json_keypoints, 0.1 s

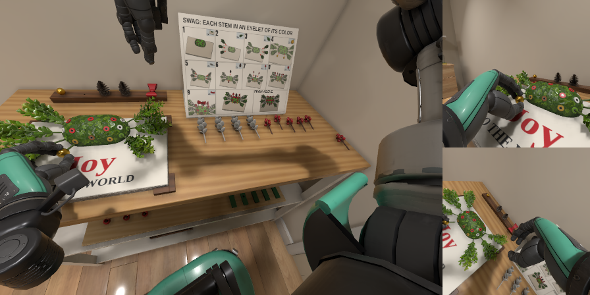R 511 -82 1054, 9 2 -100, 98 16 9, 21, tips 15 29 124, 24 65 125, 6 65 125, -10 40 66, -21 39 60. L 523 139 851, 78 -23 -57, -58 -59 -55, 12, tips 15 -32 124, 24 -58 125, 7 -59 125, -10 -43 56, -22 -42 51. Base. Head -30 36. Camera 195 -44 1160, 51 -40 -76, -48 -87 14
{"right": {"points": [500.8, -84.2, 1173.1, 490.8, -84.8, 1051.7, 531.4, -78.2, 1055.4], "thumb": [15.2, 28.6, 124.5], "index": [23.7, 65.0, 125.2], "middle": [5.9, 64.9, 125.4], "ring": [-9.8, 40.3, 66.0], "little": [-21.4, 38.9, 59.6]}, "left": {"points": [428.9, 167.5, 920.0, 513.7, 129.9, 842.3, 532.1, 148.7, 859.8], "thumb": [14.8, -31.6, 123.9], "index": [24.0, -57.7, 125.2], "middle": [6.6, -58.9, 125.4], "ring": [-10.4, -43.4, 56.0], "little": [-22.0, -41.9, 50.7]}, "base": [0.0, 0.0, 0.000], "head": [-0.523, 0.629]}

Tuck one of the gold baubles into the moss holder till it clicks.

{"right": {"points": [501.0, -84.3, 1173.0, 490.9, -85.0, 1051.6, 531.6, -78.3, 1055.3], "thumb": [15.3, 27.8, 124.0], "index": [23.7, 65.2, 125.3], "middle": [5.9, 65.1, 125.5], "ring": [-9.9, 40.3, 65.7], "little": [-21.1, 38.3, 59.4]}, "left": {"points": [433.7, 159.6, 922.2, 522.3, 131.3, 845.7, 533.7, 143.6, 857.1], "thumb": [15.2, -42.8, 120.7], "index": [22.0, -51.3, 123.0], "middle": [6.5, -54.2, 123.6], "ring": [-10.6, -43.6, 55.9], "little": [-21.6, -41.9, 50.7]}, "base": [0.0, -0.1, 0.000], "head": [-0.521, 0.629]}
